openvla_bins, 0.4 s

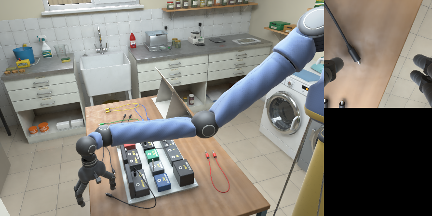R -285 376 1041, 3 87 50, -85 28 -44, 118, tips 0 -71 177, 15 70 178, -15 70 178. Base. Camera 871, -3 -87 -50

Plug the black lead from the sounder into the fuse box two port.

138 113 129 126 85 107 149 128 130 128 128 118 128 128 119 128 128 128 128
